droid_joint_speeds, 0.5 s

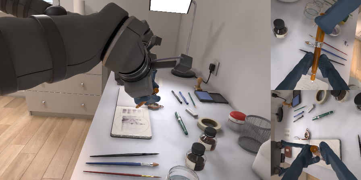R joints 66 28 -67 74 103 -55 51, 721 -27 199, 39 68 -63, 11 -71 -70, 17. L joints 66 16 -59 45 125 -84 144, 705 34 148, 5 -73 -68, -97 -20 14, 12. Camera 636 -484 400, 8 92 -39, 100 -5 8

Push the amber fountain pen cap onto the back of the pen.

[0.00, 0.01, 0.01, 0.00, 0.01, -0.01, -0.02, 0.65, 0.00, 0.00, 0.00, 0.00, 0.00, 0.00, 0.00, 1.00]
